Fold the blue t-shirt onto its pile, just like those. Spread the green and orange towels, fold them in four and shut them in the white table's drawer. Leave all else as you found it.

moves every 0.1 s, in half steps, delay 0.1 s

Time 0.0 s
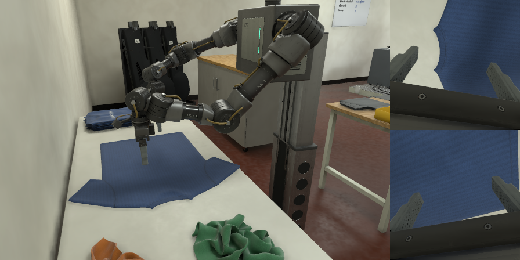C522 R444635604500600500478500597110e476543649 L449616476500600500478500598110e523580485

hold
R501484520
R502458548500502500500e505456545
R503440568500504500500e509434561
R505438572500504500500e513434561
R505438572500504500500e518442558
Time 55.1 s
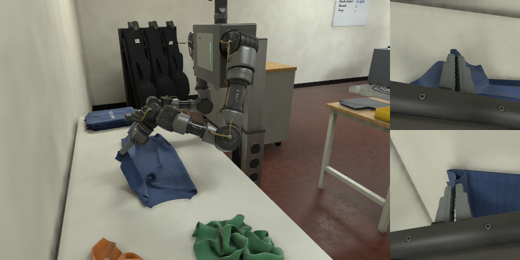C522 R398649624437574477570567525005e508619654 L421624503430570487481500598003e528605490

L546518515498492505500
L547520517498494505500
L547520517498494505500
L543520518498494505500
L542526517500494504500
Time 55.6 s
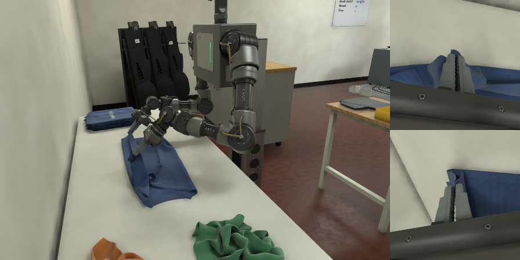C522 R398649624437574477570567525005e508619654 L433628507428567482475500597003e541603484

L538528512500492504500
L534530510498492505500
L533532508496492506500
L533532508498492505500
L534532510498492505500
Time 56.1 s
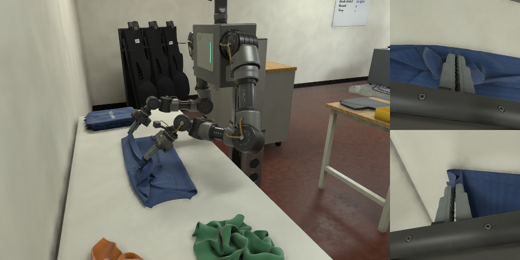C522 R398649624437574477570567525005e508619654 L443636511427564477470500596003e547605487

L526524507497494504500
L513512504
hold
L497500499500498500500
hold
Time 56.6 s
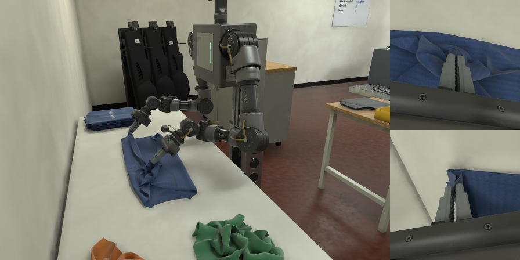C522 R398649624437574477570567525005e508619654 L449641513426562474467500594003e552608493

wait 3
L500500500
hold
R501502502499500503500 L505504504
R504506503498500505500 L515512512
R506508504497500508500 L523516518
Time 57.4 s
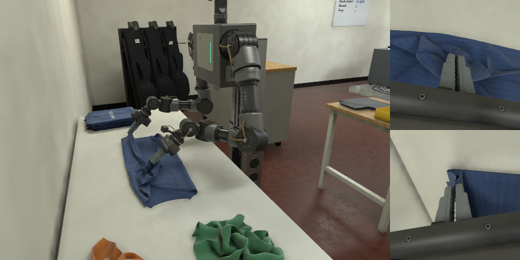C522 R398650624436574477569568525005e509619654 L448641513426562473466500594003e552609494

R506508504496500509500 L525518519
R506508504496500509500 L523516518e514504506
R505508502497500508500 L523518518e513502509
R505510502499500507500 L523520518e517506516
R506512504 L523524519500498500500
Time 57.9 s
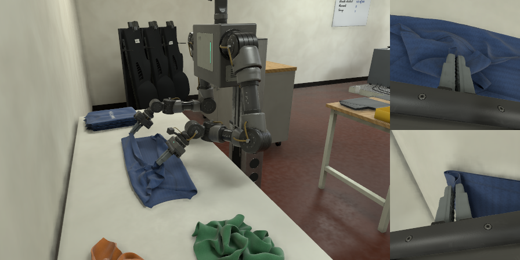C522 R400652625431568475564573523005e513618655 L454646517426562474466500594003e556610497

R507514505 L521526519500496500500
R505514504 L521528519500494500500
R504512503 L515522512
L508510507
hold
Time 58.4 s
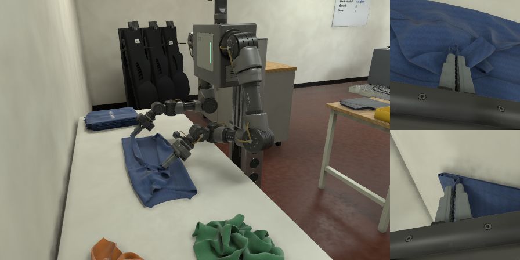C522 R401655625430567475563574523005e515618656 L460652522427562471463500593003e560612504

hold
hold
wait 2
R501500502500500500509 L502500499500500500504
R501502502501500497515 L504500500500500500506
R504502503502500495503
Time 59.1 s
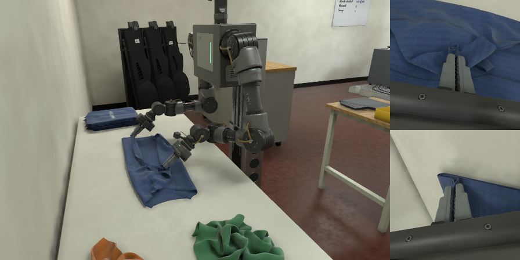C522 R401655625430567475563574523006e516618656 L460652522427562471463500593003e560612504

R503502501502500495490 L504500503500500500503
R503500501500500496492 L504500503
R503500501502500495500 L506498504
R513502504503500489500 L519498506501500497500
R524506508505500484500 L530500510502500495500
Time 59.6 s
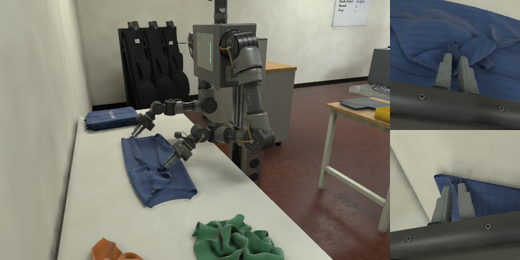C522 R402656626434571476567571524012e515618656 L461652523427562471463500593012e561612504

R531506511506500481500 L535500511502500495500
R531506511508500480500 L534500514502500495500
R531506511508500480500 L534500514502500495500
R530504510508500480508 L533498512504500494508
R523490506506500481500 L529488508504500494500
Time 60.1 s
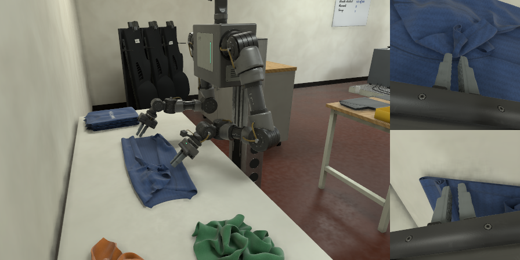C522 R409657628446582481577558528012e515618656 L470652526430566472464500593012e567612507

R515474503506500481516 L522480504503498492515e527504536
R511464503506500481500 L519476502504498491500e532506553
R512464505506500481507 L519476502504500491508e533506560
R513462504506500481500 L520476503503500492500e528506564
R513464503507500483500 L519478502503500492500e522504570
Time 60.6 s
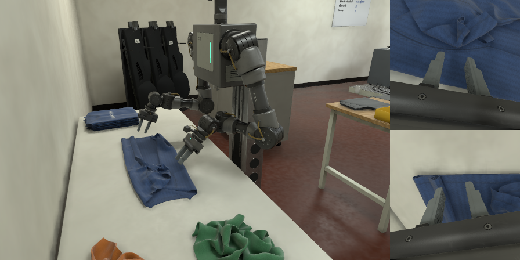C522 R414651630460591485585542530035e509619658 L476647527435572475463499593035e575613516

R507476501505500488500 L512486501e514502549
L504494500e504500521
Le498500505
hold
hold
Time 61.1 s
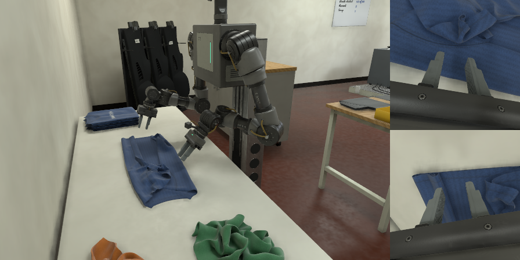C522 R416646630468594489589534532035e503619659 L479644527438574476463499593035e578613526

L500500500
hold
R497502499
hold
hold
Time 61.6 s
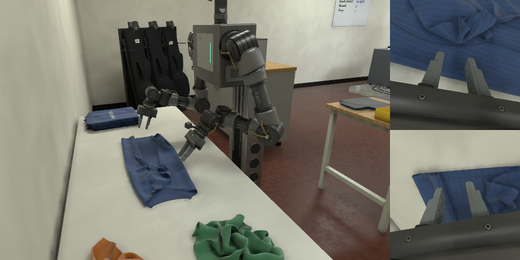C522 R416646630468594489589534532035e503619659 L479644527438574476463499593035e578613525

hold
R513500500504486503497
R527498500509472504490
R530498498512466505496
R528500497513464507500
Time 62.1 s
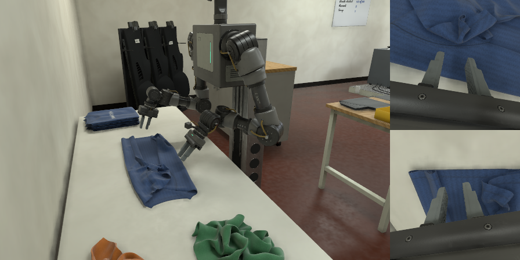C522 R418646630468594488584534541025e506619659 L478644527438574476463499593035e578613525

R528502497513464507500
R529502499512464505493
R529500496512466505500
R531498495512466505489
R530500498512466505500
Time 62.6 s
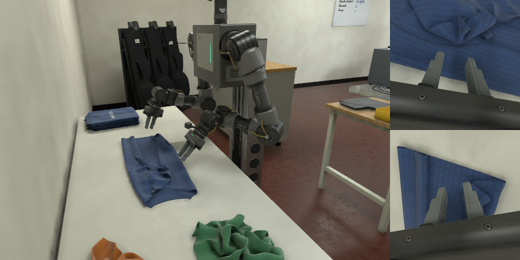C522 R426646629466593488564532569021e513619664 L478644527438574476463499593035e578613525

R529500499512466505497
R529500499513464504500
R529500499512464505496
R530502498512466505500
R532502497512466505500
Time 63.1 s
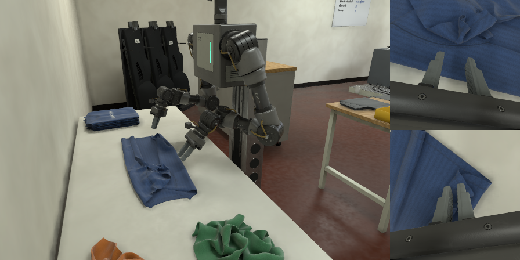C522 R433646629465593488537526589009e519617669 L478644527438574476463499593035e578613525

R528506497512466505500
R524514499511468503500
R520516499513470503500
R521516496513470503500
R519514497511470503500
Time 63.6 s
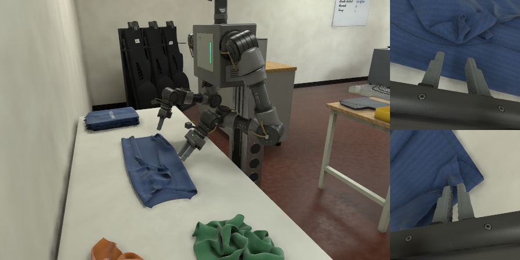C522 R440648629465593488508516598009e521615678 L479644527438574476463499593035e578613525

R521514498511470503500
R521514498511470503500
R521514498512468505500
R523514497511468503500
R521516498511470503500 L500500500499500498500
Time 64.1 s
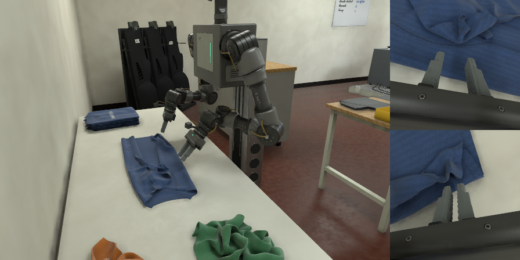C522 R446652628465593488480505598009e514613692 L479644527438574476463499593035e578613525

R514520493505482502500 L500500500
R504524498
R500526496e412476534
R495526498e413476527
R483518497e475498495
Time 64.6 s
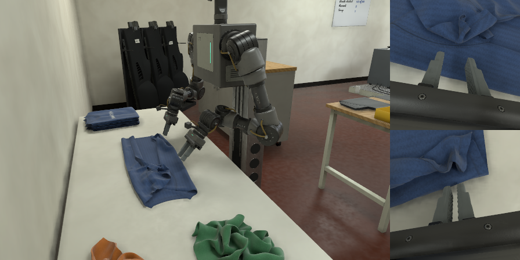C522 R448656628464593488466499594009e493607705 L479644527438575476463500593035e577613526

R474508493e544526462
R470502490e568536443
R466498490e554532439
R462498492
R462500492
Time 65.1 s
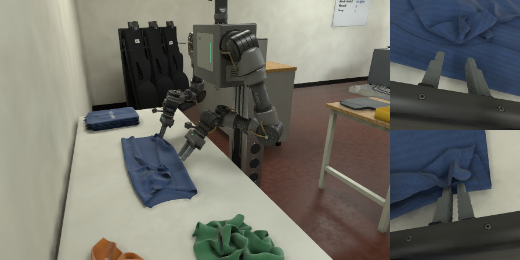C522 R442659626465593487466500594009e498612696 L479644527438575476463500593035e577613526

R461500490
R461498490
R461498490
R463498490
R477500494
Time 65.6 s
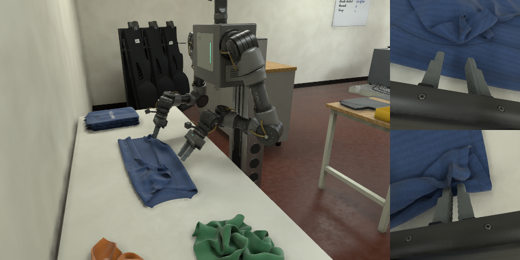C522 R432659623465593487466500594009e501616683 L479644527438575476463500593035e577613526

hold
hold
R500498500
hold
hold
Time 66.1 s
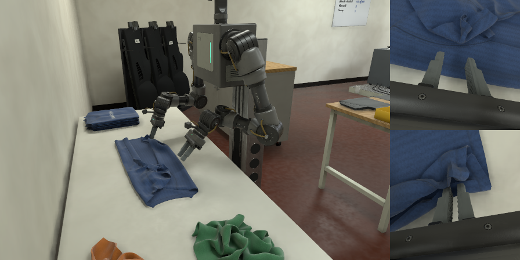C522 R429659622465593487466500594009e499617680 L479644527438575476463500593035e577613526

R498504501
R497506504
R496508505
R495508503
hold
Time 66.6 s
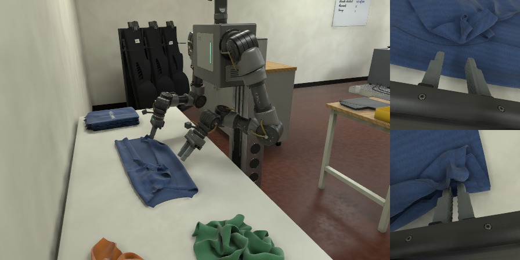C522 R428660623465593487466500594009e497616683 L479644527438575476463500593035e577613526

hold
hold
hold
hold
hold
R513502503
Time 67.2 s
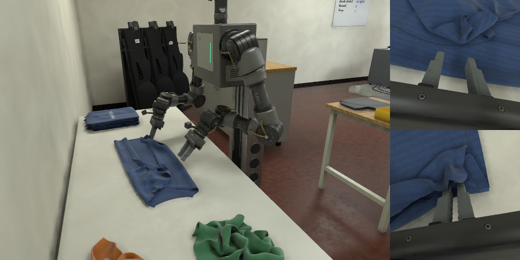C522 R428661623465593487466500594009e496616684 L479644527438575476463500593035e577613526

R524502508
R530500514
R530500514
R529500512
R530500510
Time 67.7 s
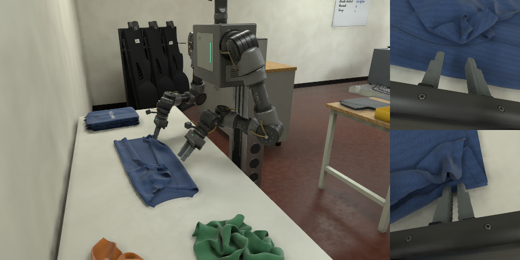C522 R434661625465593487466500594009e498614690 L479644527438575476463500593035e577613526

R531500511
R529500512
R529502512
R528498511500500500506
R520488503
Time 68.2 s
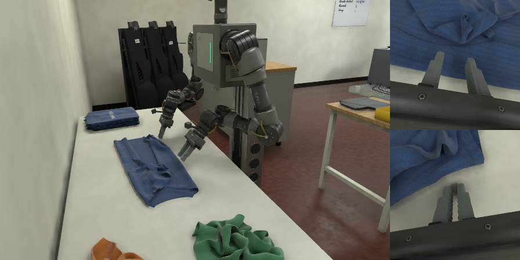C522 R441661628465593488466500594009e494608702 L479644527438575476463500593035e577613526

R511478499500498500508e576528455
R507472496e613540418
R510474502500500500500e613532409
R507486505e562512455
R501494506e511496508
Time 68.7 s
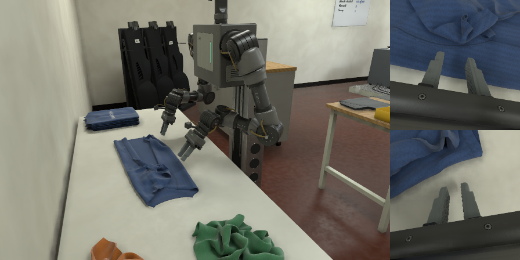C522 R445655629465593487466501594020e512613691 L479644527438575476463500593035e577613526

Re483488533
Re478488536
Re475488535
Re476490532
R498494496500498500507e495496512
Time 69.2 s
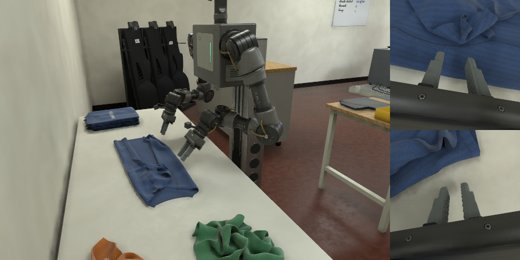C522 R445655629465593487466500594020e511611696 L479644527438575476463500593035e577613526

R497486499501492497500e569516438
R503478505504486494500e618524370
R508472512505484493508
R507468514507480492500
R502466517506478490506
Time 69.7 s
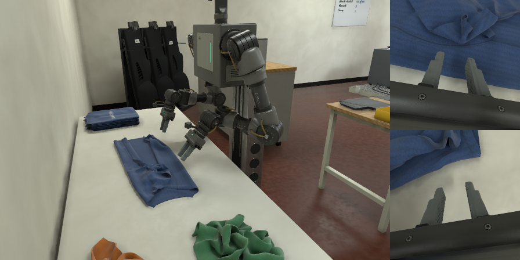C522 R446650630470594486456500590033e528614677 L479644527438575476463500593035e577613526

R500466518506476490500
R501472515505480493500
R502484508503490496500
hold
hold
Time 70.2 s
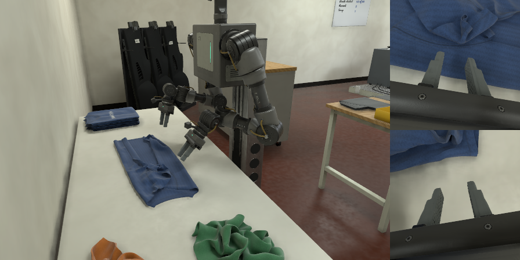C522 R446644633479597485443500582039e529615662 L478644527438575476463500593035e577613526

R498500501
B497500500
B487500500
B476500500
B474500500
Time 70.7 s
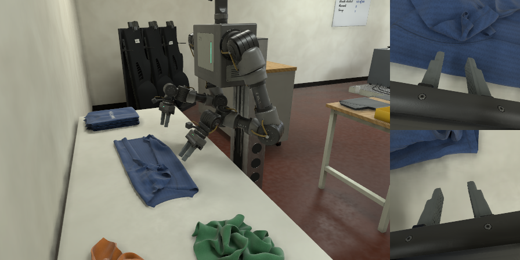C522 R449644634479597485443500582039e531615663 L481645528439575476463500593035e580613527

B484500500
hold
hold
hold
hold
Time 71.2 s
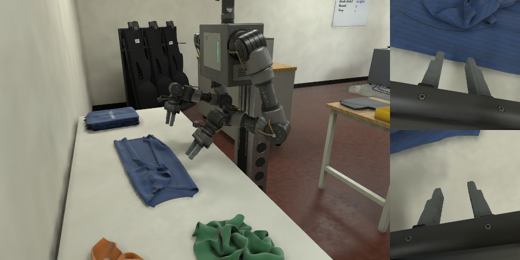C522 R454644636479597485443500582039e538615665 L487644530438575476463500593035e586613529

hold
hold
hold
hold
hold
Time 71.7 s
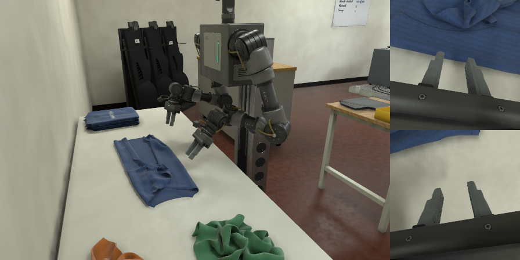C522 R455644636479597485443500582039e538615665 L488644531438575476463500593035e586613529

hold
hold
L491498496
L475498486e486506503
L456496475499502498500e474510506
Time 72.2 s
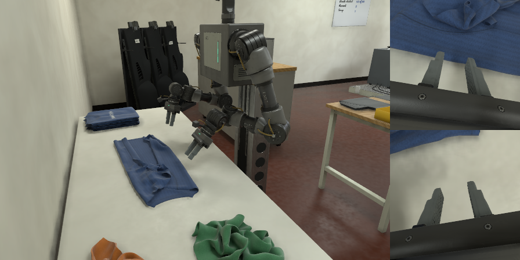C522 R455644636479597485443500582039e538615665 L486644530438575476463500593035e586613529

L442494462e461514507
L432492447498502496500e447516507
L431492434500502491500e438516507
L437492424501500488500e432514508
L447494417503498485500e428512508
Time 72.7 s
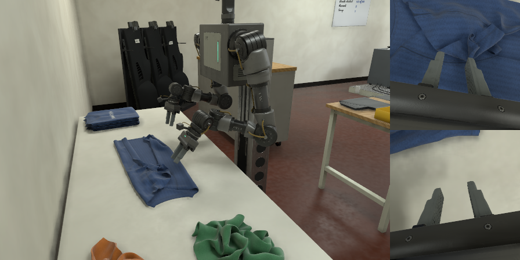C522 R455644636479597485443500582039e538615665 L470642517441577476465502594035e574617531

L463496418506496481500e427510510
L478498421509496478500e427506510
L492500432511496478500e435504509
L502502443512494480500e445502506
L509502455510496484500e454498503
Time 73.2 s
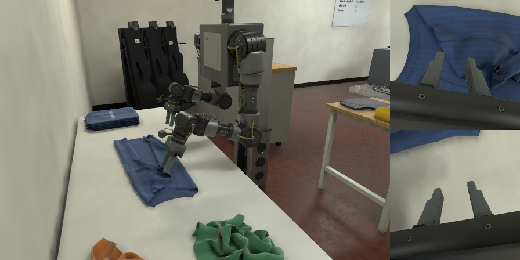C522 R455644636479597485443500582039e538615665 L463642497457588481462502593035e555619534

L510504468509496487500e467496501
L509504482506498490500e479498499
L504500491e492500497
Le499500498
hold
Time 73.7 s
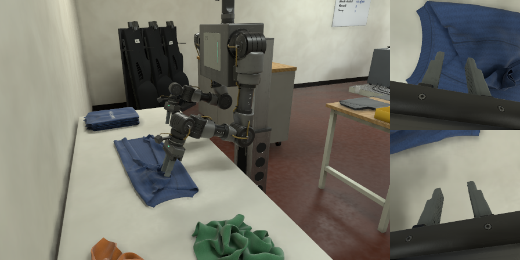C522 R455644636479597485443500582039e538615665 L465643491465593485460500592035e547619535

hold
R497500499500502500500 L501502502
R487502491499514498500 L500504500501500497500
R476506483498528496500 L502506499502500495500
R469506480499536494500 L501506497502500495500
R469506482498538492500 L501506497504500494505
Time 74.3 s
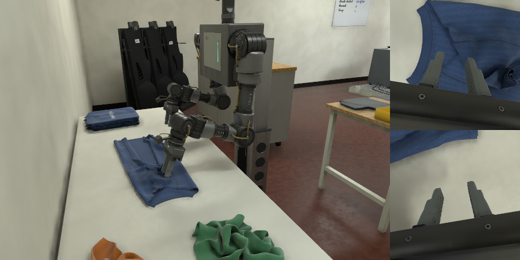C522 R453644635478597486449501586039e534616666 L465643491466593485460500592035e547619533

R469504482496536493500 L502506499
R471504483497536495505 L502506499502500495500
R470504481499536494500 L502506499502500495500
R470506481499536494500 L501504497502500495500
R470506481497536495500 L502506499504500494500
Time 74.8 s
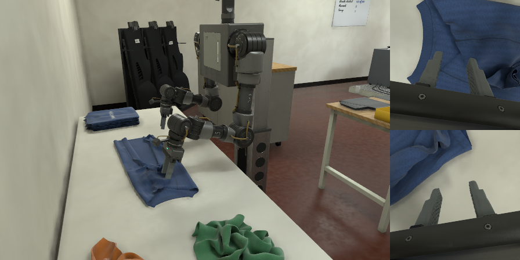C522 R444646630481598493484504599044e520618667 L466645490472595488460500592040e545618531

R471506479497536495500 L502506499504500494504
R471506479497536495500 L502506499502500495500
R472504481497536495500 L502506499502498495500
R472502481497536495500 L502506499502500495500
R469502480499538494505 L502506499503500496500
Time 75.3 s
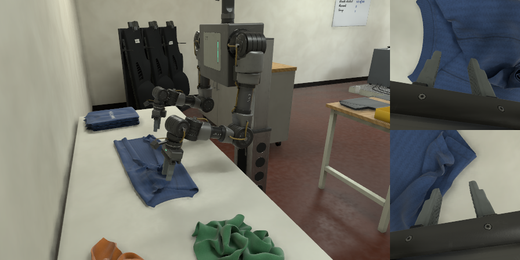C522 R437647624484599497517506598044e508619665 L466647490477597490460500592044e544618529

R469504480499536494500 L502506499503500496500
R471506479497536495500 L500506500504500494505
R470506477497536495500 L502506499504500494500
R469506478497536495500 L502506499502500495500
R469504480497536495500 Le495500503
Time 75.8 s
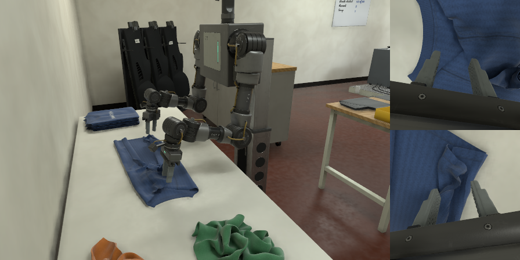C522 R429649619489599500550506587049e496618660 L466648490481598492460500592049e542618528

R470504481497536495500
R471504483499536494500
R472504481499536494505 L500500500500500500506
R473504478497536495500
R474504480497534495500
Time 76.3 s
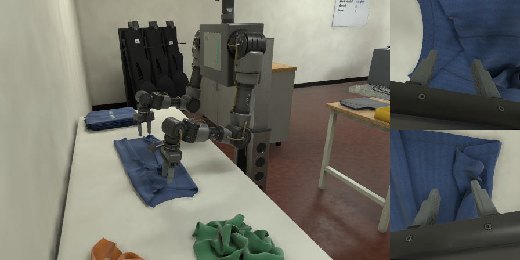C522 R421650614495600501576503565049e486616654 L466649490483598492460500592055e542618528

R482502487498522496500
hold
hold
hold
hold
